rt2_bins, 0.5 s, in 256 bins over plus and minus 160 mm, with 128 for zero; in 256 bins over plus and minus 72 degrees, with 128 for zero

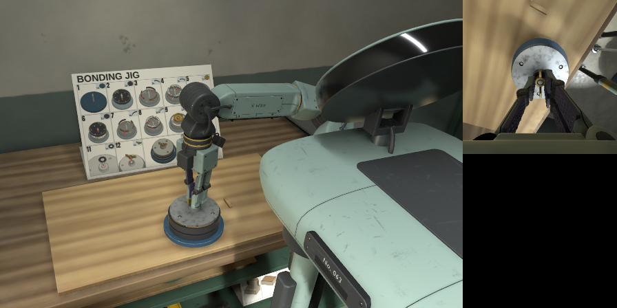R 485 182 109, 0 0 -100, -90 -44 0, 16. Base. Camera -271 462 726, 77 -37 -52, -39 -92 8

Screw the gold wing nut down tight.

0 128 128 128 129 128 127 135 128 128 128
